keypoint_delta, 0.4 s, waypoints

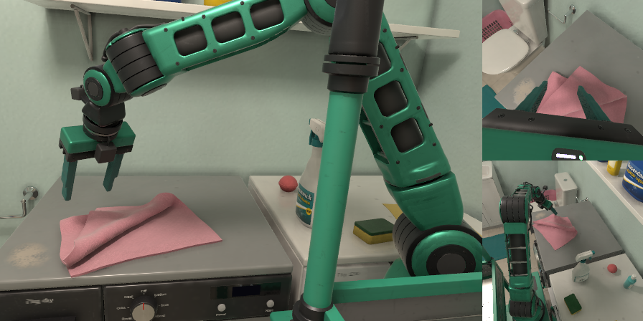R -315 303 735, -33 87 36, 72 -1 70, 78. Camera 1266, 2 28 96, 100 -7 0

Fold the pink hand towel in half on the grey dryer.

R450510616584531409565530438
